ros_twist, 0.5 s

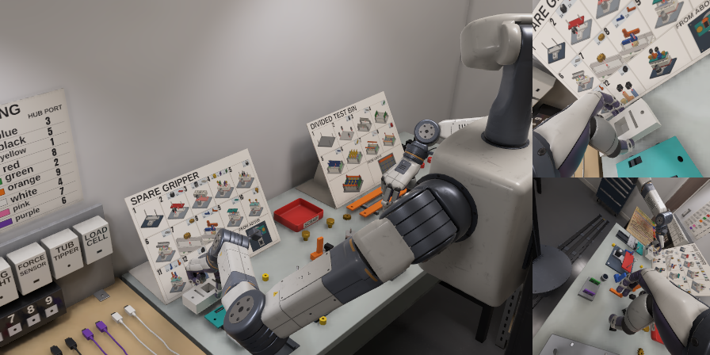R 414 -284 168, 0 0 -100, 9 100 0, 43, tips 15 18 124, 24 76 125, 6 76 125, -10 40 66, -22 39 60. L 631 234 50, 1 1 -100, -100 -3 -1, 50, tips 15 -14 125, 24 -79 125, 6 -79 125, -10 -40 61, -21 -39 55. Base. Camera -325 947 1059, 63 -60 -50, -69 -72 0

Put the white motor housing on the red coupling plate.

right_twist: {linear: {x: 0.000, y: 0.000, z: 0.000}, angular: {x: 0.00, y: 0.00, z: 0.00}}
right_gripper: {position: 0.043}
right_thumb: {thumb_x: 0.000, thumb_y: 0.000, thumb_z: 0.000}
right_index: {index_x: 0.000, index_y: 0.000, index_z: 0.000}
right_middle: {middle_x: 0.000, middle_y: 0.000, middle_z: 0.000}
right_ring: {ring_x: 0.000, ring_y: 0.000, ring_z: 0.000}
right_little: {little_x: 0.000, little_y: 0.000, little_z: 0.000}
left_twist: {linear: {x: -0.115, y: -0.180, z: 0.112}, angular: {x: -0.01, y: 0.00, z: -0.03}}
left_gripper: {position: 0.036}
left_thumb: {thumb_x: -0.002, thumb_y: 0.001, thumb_z: 0.000}
left_index: {index_x: 0.000, index_y: 0.000, index_z: 0.000}
left_middle: {middle_x: 0.000, middle_y: 0.000, middle_z: 0.000}
left_ring: {ring_x: 0.000, ring_y: -0.002, ring_z: -0.004}
left_little: {little_x: -0.001, little_y: -0.002, little_z: -0.004}
cmd_vel: {linear: {x: 0.000, y: 0.000}, angular: {z: 0.000}}
